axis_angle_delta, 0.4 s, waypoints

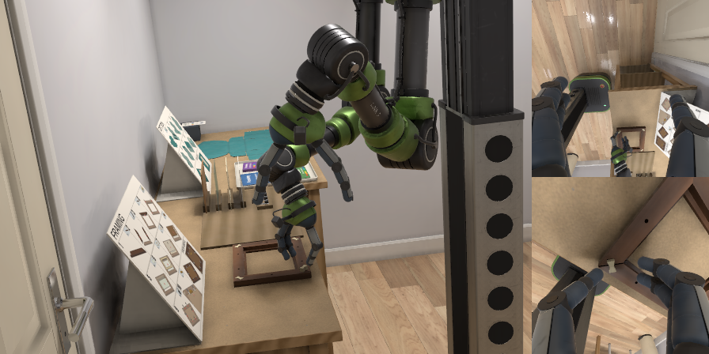R 343 41 852, 8 -7 -99, 70 -70 11, 44, tips 0 -31 146, 12 30 147, -12 29 147. L 358 497 1157, 2 2 -100, 99 -14 2, 126, tips 0 75 145, 12 -74 147, -12 -74 147. Base. Camera 446 1558 1502, -3 -96 -28, -99 6 -11

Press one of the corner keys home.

right position: 0.4 -0.4 -0.4; rotation: -0.90 -0.43 0.06 0.1; gripper: 2.2; thumb: 0.0 1.1 -0.1; index: 0.0 -1.0 0.0; middle: 0.0 -1.0 0.0
left position: 0.0 0.0 0.0
base: 0.0 0.0 0.0
